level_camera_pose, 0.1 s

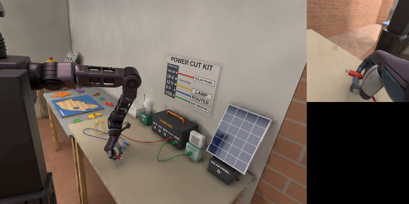R -131 596 694, 44 85 -29, -55 0 -84, 3, tips 15 27 90, 15 48 92, 6 36 56, -8 34 50, -18 34 46. Base. Camera 639, 3 37 93, 100 -8 0
R467649423544585471445500416003t500500500i500500500m500500500r500500500l500500500 B500500500

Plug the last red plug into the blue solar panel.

R467647424544585471445500416000t500503498i501497498m500501499l500500499
